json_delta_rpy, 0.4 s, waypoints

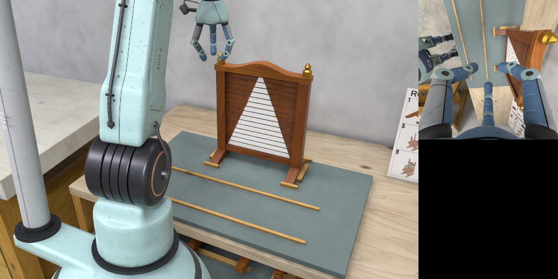R 496 89 444, 3 1 -100, 82 -56 2, 42, tips 0 -29 147, 25 14 147, -25 15 146. Base. Camera -459 -393 787, 77 40 -50, 45 -89 -3

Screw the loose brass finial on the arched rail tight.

{"arm": {"position": {"x": -28.9, "y": -10.0, "z": -8.9}, "rotation": {"roll": -0.3, "pitch": 1.8, "yaw": 17.6}, "thumb": {"thumb_x": 0.0, "thumb_y": -0.2, "thumb_z": 0.0}, "index": {"index_x": 0.0, "index_y": 0.1, "index_z": -0.1}, "middle": {"middle_x": -0.1, "middle_y": 0.0, "middle_z": -0.1}}, "base": {"forward": -0.1, "left": 0.0, "turn_left": 0.0}}
